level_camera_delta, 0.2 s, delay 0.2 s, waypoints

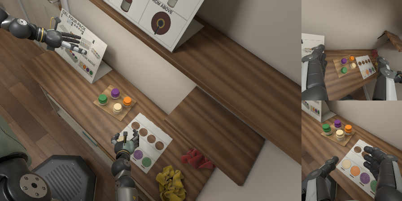R 37 915 315, 7 61 79, 99 -13 0, 64, tips 0 -44 145, 23 39 146, 0 39 146, -23 39 146. L -219 696 664, 86 46 20, 41 -42 -81, 126, tips 0 76 145, 23 -74 147, 0 -74 147, -23 -74 147. Base. Camera 1105, 15 86 50, 98 -17 0

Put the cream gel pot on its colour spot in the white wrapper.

R470507596500500500498t500502500i500501500m500501500r500501500 L500500500500501500500 B500500500
